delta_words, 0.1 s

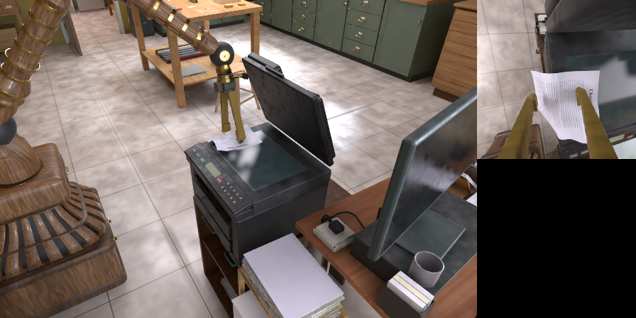R -43 739 1212, 10 98 -17, 49 -20 -85, 109. Camera 1585, -2 59 81, 100 3 0

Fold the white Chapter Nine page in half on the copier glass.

R left 1 down 5 tipaway 2 tipright 1 close 1
